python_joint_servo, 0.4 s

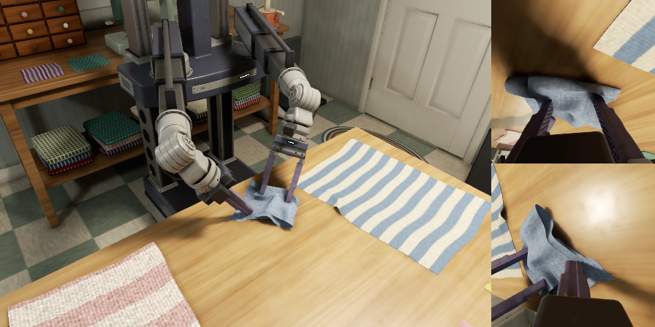R joints 27 127 133 37 -94 -5, 688 -330 819, 20 57 -80, -27 -75 -60, 0. L joints -26 118 122 26 -61 147, 689 -241 821, 26 -56 -79, 81 57 -13, 55. Torso joints 520. Camera 1182 -717 1417, -63 49 -60, 61 79 1
right.servo_j([0.464, 0.127, 0.133, 0.645, -1.645, -0.095])
right.gripper.move(0.000)
left.servo_j([-0.450, 0.118, 0.122, 0.457, -1.071, 2.564])
left.gripper.move(0.055)
torso.move(0.520)

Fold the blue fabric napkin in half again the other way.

right.servo_j([0.481, 0.128, 0.134, 0.644, -1.655, -0.108])
left.servo_j([-0.449, 0.119, 0.122, 0.456, -1.076, 2.568])
